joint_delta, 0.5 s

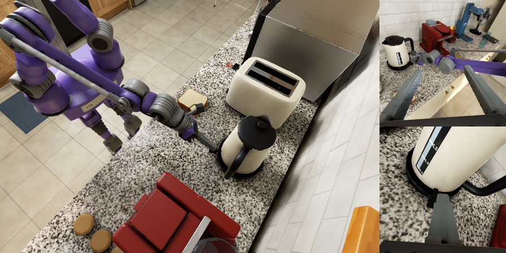R joints -16 31 111 -2 33 151, 705 25 77, 75 20 -63, 53 -75 39, 0. L joints 44 -29 58 69 89 102, 303 158 454, 61 -66 -43, -62 -74 26, 80. Torso joints 307. Camera 788 -270 742, -26 41 -87, 81 59 3

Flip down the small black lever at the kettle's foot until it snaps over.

R500514519500502500501 L500500500500500500500
